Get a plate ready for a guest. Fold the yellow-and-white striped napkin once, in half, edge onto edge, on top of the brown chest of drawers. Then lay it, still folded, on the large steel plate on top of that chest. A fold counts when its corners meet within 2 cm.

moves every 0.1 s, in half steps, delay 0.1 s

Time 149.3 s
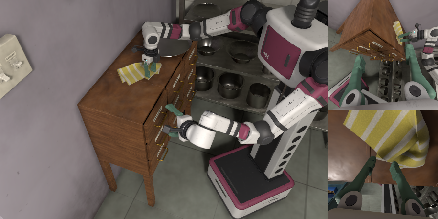C548 R478729514498600500552501585037e533684539 L502708421452547574491414549100e585701399

R510508493490500476500
R503508497493500484500
R496508501499500493500
R493510504503500497500
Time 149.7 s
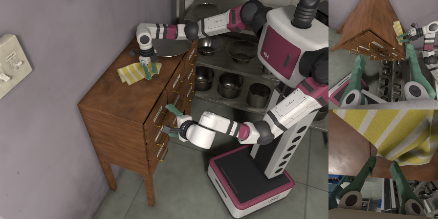C548 R479731513511599495552499585037e530681534 L502708421452547574491414549100e585701399

R493510504
R497512503
R499512501
R501510501
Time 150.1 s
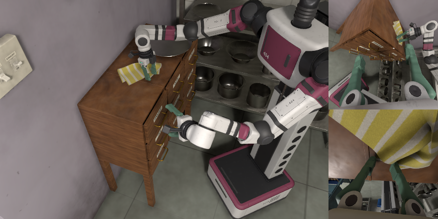C548 R478734514512599496552498585037e529681533 L502708421452547574491413549100e585701399

R500506500
hold
hold
hold
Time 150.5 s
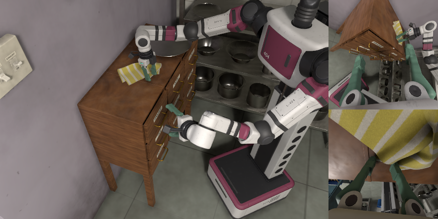C548 R478734514512599496552497585037e529681533 L503708421452547574491413549100e585701399

R500504500500500500494
hold
hold
hold
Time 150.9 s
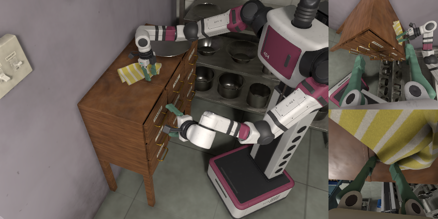C548 R478734514512599496552497585031e529681533 L502708421452547574491413549100e585701399

R500504500
hold
hold
hold
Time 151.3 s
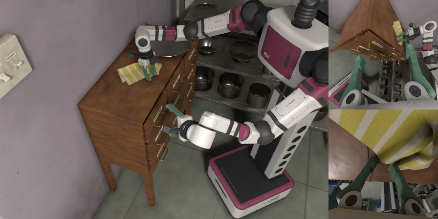C548 R478734514512599496552497585031e529681533 L503708421452547574491413549100e585701399

hold
hold
hold
hold
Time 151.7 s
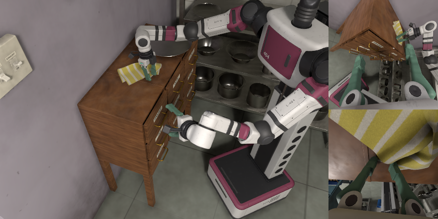C548 R478734514512599496552497585031e529681533 L503708421452547574491413549100e585701399

hold
hold
hold
hold
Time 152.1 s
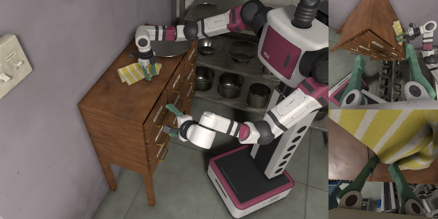C548 R478734514512599496552497585031e529681533 L503708421452547574491413549100e585701399

hold
hold
hold
hold
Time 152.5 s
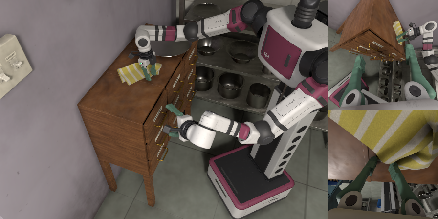C548 R478734514512599496552497585031e529681533 L503708421452547574491413549100e585701399

hold
hold
hold
hold
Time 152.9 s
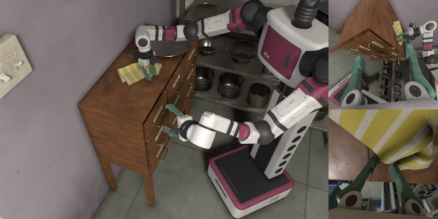C548 R478734514512599496552497585031e529681533 L503708421452547574491413549100e585701399

hold
hold
hold
hold
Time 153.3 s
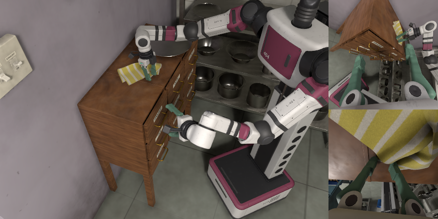C548 R478734514512599496552497585031e529681533 L503708421452547574491413549100e585701399

hold
hold
hold
hold
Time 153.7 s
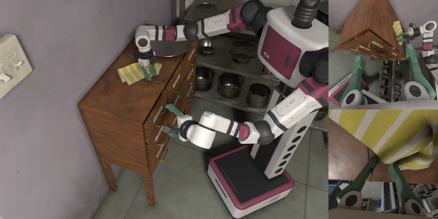C548 R478734514512599496552497585031e529681533 L503708421452547574491413549100e585701399

hold
hold
hold
hold
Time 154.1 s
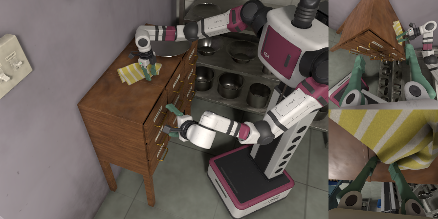C548 R478734514512599496552497585031e529681533 L503708421452547574491413549100e585701399

hold
hold
hold
hold
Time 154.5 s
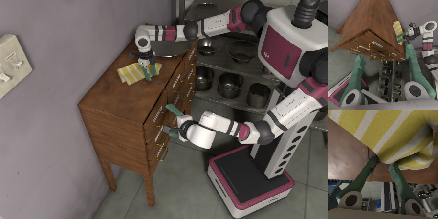C548 R478734514512599496552497585031e529681533 L503708421452547574491413549100e585701399

hold
hold
hold
hold
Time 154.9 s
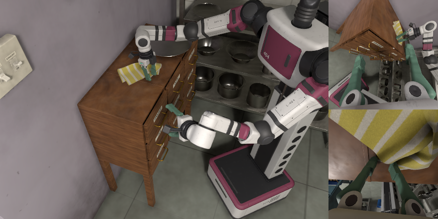C548 R478734514512599496552497585031e529681533 L503708421452547574491413549100e585701399

hold
hold
hold
hold
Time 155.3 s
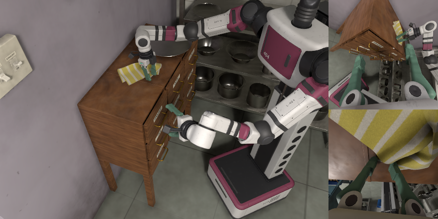C548 R478734514512599496552497585031e529681533 L503708421452547574491413549100e585701399

hold
hold
R501504501499500499493
R503506503
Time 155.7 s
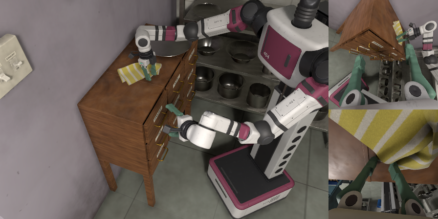C548 R478734514512599496552497585031e529681533 L503708421452547574491413549100e585701399

R503506506500500500490
R504506507
R504506507500500500490
R503506506497500500490
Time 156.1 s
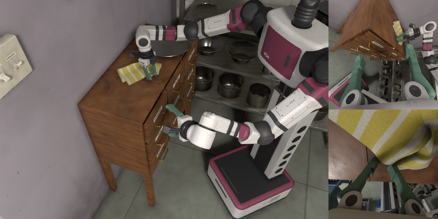C548 R479734515512599496552497586021e530681534 L503708421452547574491413549100e585701399

R503506506499500499490
R504506507500500500500
R503506506
R503506506
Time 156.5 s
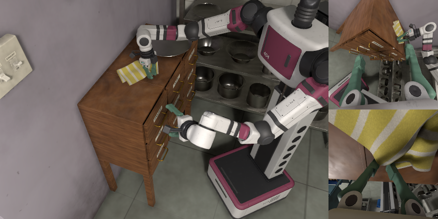C548 R480734515511599496552498586016e531682535 L503708421452547574491413549100e585701399

hold
R501506504
hold
hold
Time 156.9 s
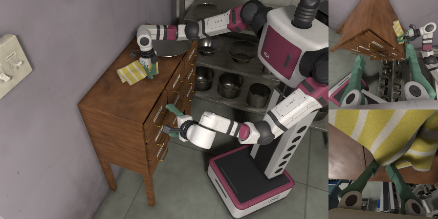C548 R480734516511599496552498586016e531682535 L503708421452547574491413549100e585701399

R507506504503494497510
R511506506506486497506
R516504504507482499500
R517504506509480497508
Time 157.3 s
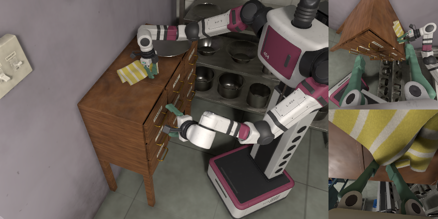C548 R482734517512599500544495590019e532683536 L502708421452547574491413549100e585701399

R515504507507476499500
R518504507506472500505
R520504509506472500500
R518504510503472500504
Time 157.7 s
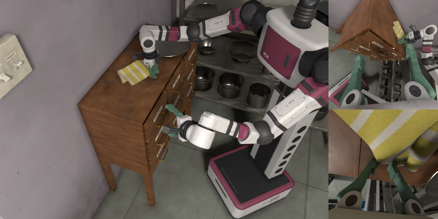C548 R484734518510599507526491596027e534685537 L502708421452547574491413549100e585701399

R517506511503470500500
R515506513503470500500
R515504516501472499500
R515504516501474499500
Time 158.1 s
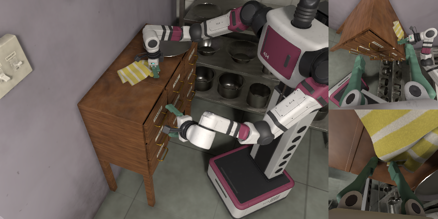C548 R486734520506599509505490599029e537687541 L502708420452547574491413549100e585701399

R513504516501474499500
R513504516501476499500
R508504511501486499500
hold
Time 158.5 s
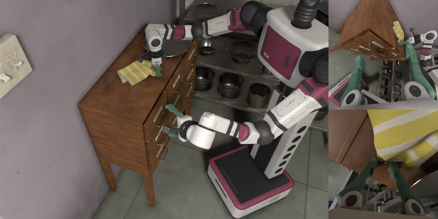C548 R488734522504599511489490599029e538688544 L502708421452547574491413549100e585701399

R504504504
hold
hold
R503504509
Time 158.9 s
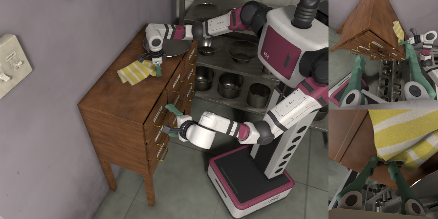C548 R488734522504599511489490599029e539688544 L502708421452547574491413549100e585701399

R501504513
R500504517
R498504518
R497504517
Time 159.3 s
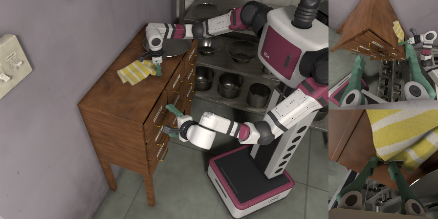C548 R488734524504599511489490599029e539687545 L503708420452547574491413549100e585701399

R497504514
R498496510500500500500
R499486504499500499500
R499478499497500500500
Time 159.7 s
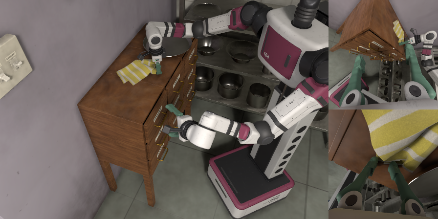C548 R487732526505599510489491599029e539686546 L502708421452547574491413549100e585701399

R499474496497500500500
R493472490497494503500
R482472484497488508500
R465472476498480513500 L500500500
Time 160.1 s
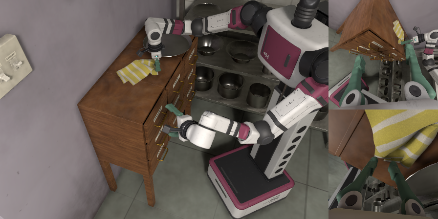C548 R485726524501600508485492599029e537683546 L502708421452547574491413549100e585701399

R454472470500474517500
R449472466500470520500
R449472463498470521500
R449472463498470521500
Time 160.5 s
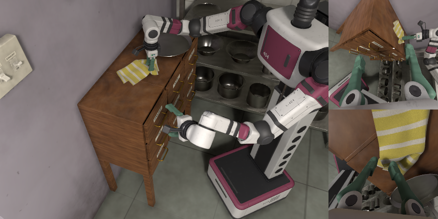C548 R474720517486599506465490593029e533681541 L502708421452547574491414549100e585701399

R449476466498470521500
R455490468498470518500
R461504474498468518500
R462512476498468521500
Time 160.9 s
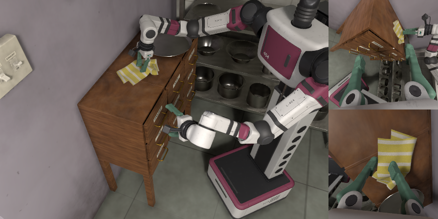C548 R464718510471596500446484582029e531681538 L502708421452547574491414549100e585701399

R465516476498468521500
R466518477498468521500
R466518477498468521500
R465520476497468520500
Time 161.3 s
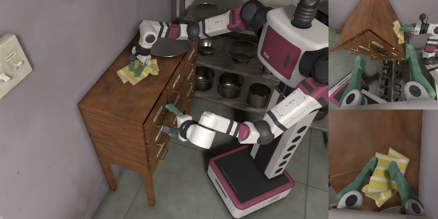C548 R457721505459591491432476569029e532683537 L502708421452547574491414549100e585701399

R466518477498470518500
R470514481500476517500
R480510486498482513500
R490506493499490507500
